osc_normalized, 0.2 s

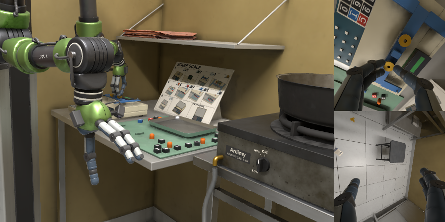R 336 -398 148, 48 -34 -81, 66 -47 59, 126, tips 0 -75 146, 12 74 147, -12 74 147. L 108 682 114, 0 -1 -100, 34 94 -1, 17, tips 0 17 146, 12 -17 146, -12 -17 147. Base. Camera 498 -1076 423, -8 97 -21, 99 9 5

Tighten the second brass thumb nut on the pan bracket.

[0.001, -0.002, -0.001, 0.000, 0.000, 0.000, -1.00, 0.000, 0.000, 0.000, 0.000, 0.000, 0.000, 0.000, 0.000, 0.000, 0.000, -0.003, -0.015, -0.010, 0.005, -0.292, 0.83, 0.000, -0.010, -0.001, 0.000, 0.003, -0.001, 0.000, 0.011, -0.001, 0.000, 0.000, 0.000]
